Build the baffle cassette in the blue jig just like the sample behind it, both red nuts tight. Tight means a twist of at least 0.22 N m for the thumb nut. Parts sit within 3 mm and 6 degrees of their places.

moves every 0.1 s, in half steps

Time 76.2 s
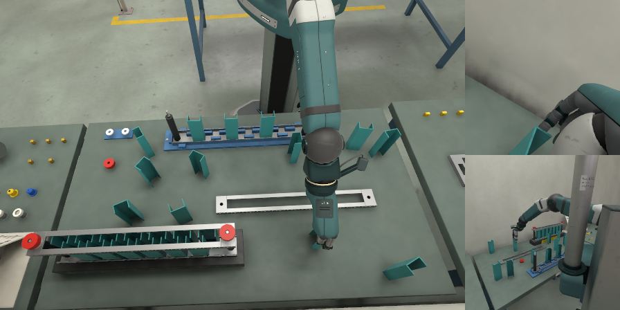C560 R548667288515599498488500401034t515513625i515579626m506544574e533579398

Ri500494500
Rt500504500i500494500
Rt500504500i500494500
Rt500505500i500493500
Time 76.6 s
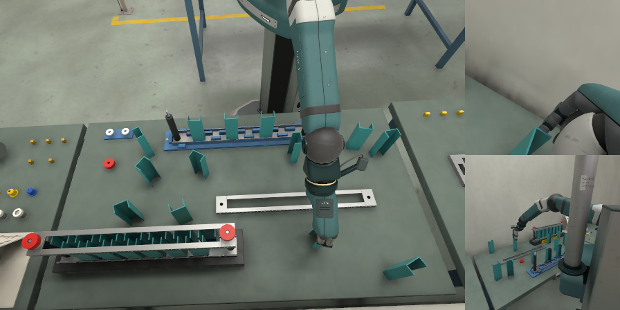C560 R548667288515599498488500401026t515517625i515572626m506544574e533579398

Rt500505500i500493500
Rt500502499i500497499
Rt500505499i500495499m500500498
Rm500500497
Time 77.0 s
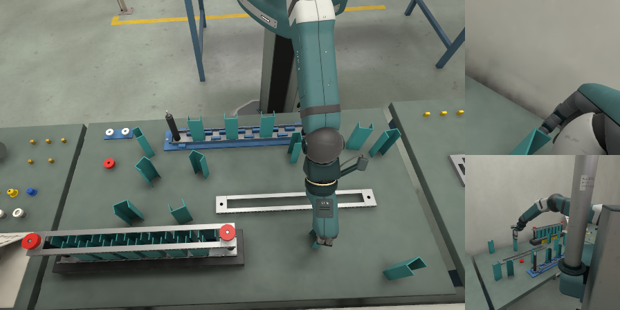C560 R548667288515599498488500401024t515517625i515569626m506544574e533579398

R500500500t500507499i500494499m500500497
R500502500498502499500m500500497
R497502501498512490500
R497502503496522483500m500500497
